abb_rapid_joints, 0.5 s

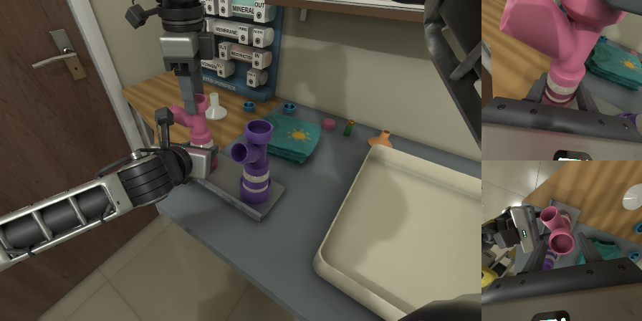R joints 121 14 -118 68 -55 85 159, 524 -90 185, 0 0 -100, 91 -42 0, 59. L joints 63 19 -82 103 11 -54 62, 522 -89 61, 73 -52 -44, -58 -82 -1, 51. Torso joints 375. Base. Head -21 43. Camera 117 -30 394, 68 -26 -68, -36 -93 0
T_ROB_R: MoveAbsJ [120.5,14.4,-118.4,68.1,-55.3,84.8,159.1], vmax, fine, tool0;
T_ROB_R: g_MoveTo 58.7;
T_ROB_L: MoveAbsJ [62.6,19.0,-81.8,103.1,11.4,-53.9,62.2], vmax, fine, tool0;
T_ROB_L: g_MoveTo 50.8;
Set_torso [375.5];
Set_base [0.0,0.0,0.0];
Set_head [-21.0,43.1];

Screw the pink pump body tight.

T_ROB_R: MoveAbsJ [117.0,16.0,-111.3,67.5,-60.8,88.9,109.4], vmax, fine, tool0;
T_ROB_R: g_MoveTo 56.7;
T_ROB_L: MoveAbsJ [62.5,19.0,-81.8,103.1,11.2,-53.9,62.2], vmax, fine, tool0;
T_ROB_L: g_MoveTo 40.8;
Set_base [-0.3,0.1,0.0];
